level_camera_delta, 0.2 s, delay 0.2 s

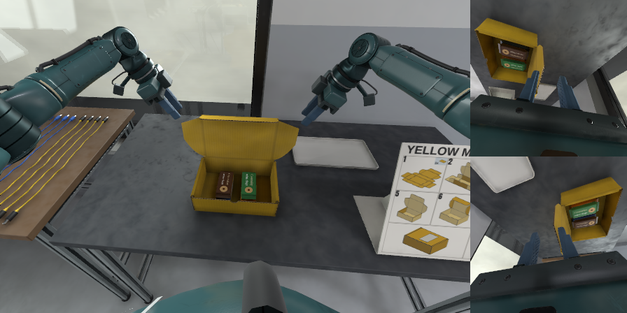R 207 330 523, -38 90 20, -22 12 -97, 35. L -176 328 555, 43 90 12, -5 -11 99, 35. Base. Head 6 43. Camera 575, 0 68 73, 100 0 0

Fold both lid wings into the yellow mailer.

R496510498500500500495 L504509498501500500495 B500500500 E499500
